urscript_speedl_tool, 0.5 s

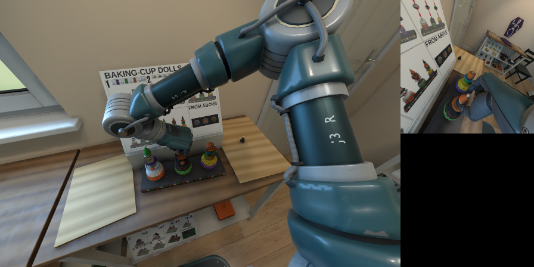R -67 350 304, -5 98 21, 98 1 22, 11, tips 15 27 124, 15 63 125, 7 44 65, -10 42 58, -21 40 53. Base. Head -14 43. Camera 1280, 0 69 73, 100 0 0

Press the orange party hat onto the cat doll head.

speedl(in_tool([0.002, 0.000, -0.008, 0.00, 0.00, 0.00]), a=5)
rq_move(255)
set_thumb([0.003, 0.000, 0.001])
set_index([0.001, -0.001, 0.001])
set_middle([0.000, 0.001, 0.006])
set_ring([0.000, -0.002, 0.004])
set_little([0.000, -0.002, 0.006])
set_base([0.000, 0.000, 0.000])
set_head([0.00, 0.00])
